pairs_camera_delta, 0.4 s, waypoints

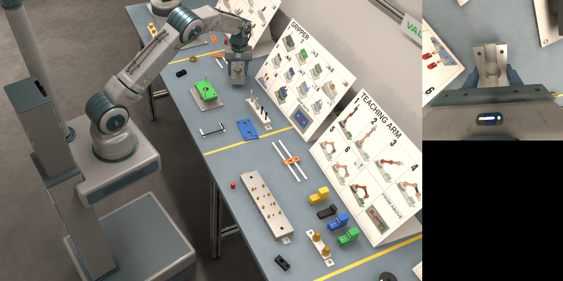R 115 -298 1780, 0 67 74, -100 0 0, 58. Base. Camera 1160, 0 -67 -74

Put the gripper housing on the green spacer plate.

position x=-51 y=-22 z=-83 rotation rx=+0.0 ry=-6.2 rz=-6.9 grip=-10 | base forward=+0 left=+0 turn_left=+0.0
